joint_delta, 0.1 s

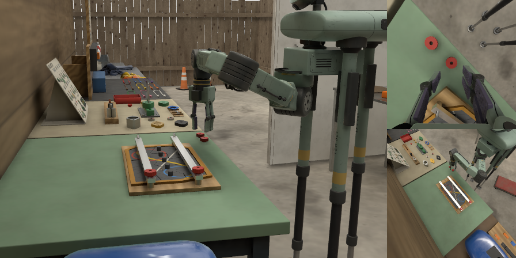R joints -45 109 73 133 -115 -90 -136, 517 -143 66, 0 1 -100, -71 70 1, 48. Torso joints 618. Base. Camera 864 1446 428, -19 -96 -22, -98 19 0

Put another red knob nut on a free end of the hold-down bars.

R500495508504510506500500 B500500500
